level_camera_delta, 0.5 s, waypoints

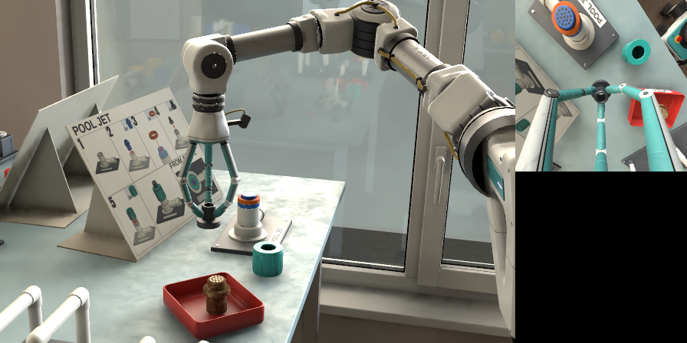R -86 523 1338, 0 100 0, 7 0 -100, 21, tips 0 -16 198, 15 8 199, -15 9 199. Base. Camera 638, 1 31 95, 100 -2 0

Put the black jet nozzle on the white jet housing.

R530454547500500500485t500513496i482490492m519489492 B500500500
